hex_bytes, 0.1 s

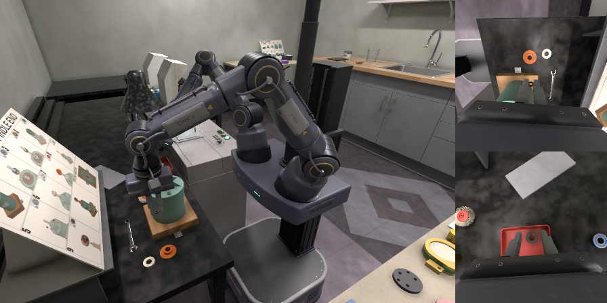R -339 553 907, -48 84 -26, -48 0 88, 40. L -200 463 490, 1 100 0, -93 1 -38, 9. Base. Camera 1366, 0 49 87, 100 0 0

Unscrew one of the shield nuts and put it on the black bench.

800800800800800800A3A8A77D48AB8028018DBFF9800800800
